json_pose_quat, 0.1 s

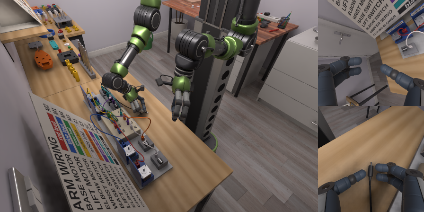R 375 27 810, -28 60 -75, 68 68 28, 18, tips 0 -19 130, 12 17 131, -12 17 131. L 445 334 1067, 57 55 -61, -29 -56 -77, 37, tips 0 27 129, 12 -26 131, -12 -27 130. Base. Camera 721 608 1502, -43 -57 -70, -81 59 2
{"right": {"position": [0.375, 0.027, 0.810], "rotation": [0.248, -0.315, -0.882, -0.249], "gripper": 0.018, "thumb": [0.000, -0.019, 0.130], "index": [0.012, 0.017, 0.131], "middle": [-0.012, 0.017, 0.131]}, "left": {"position": [0.445, 0.334, 1.067], "rotation": [0.384, -0.858, 0.265, -0.214], "gripper": 0.037, "thumb": [0.000, 0.027, 0.129], "index": [0.012, -0.026, 0.131], "middle": [-0.012, -0.027, 0.130]}, "base": [0.000, 0.000, 0.000]}

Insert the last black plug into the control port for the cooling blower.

{"right": {"position": [0.375, 0.028, 0.805], "rotation": [0.247, -0.316, -0.882, -0.249], "thumb": [0.000, -0.018, 0.129]}, "left": {"position": [0.444, 0.333, 1.067], "index": [0.012, -0.026, 0.130]}}
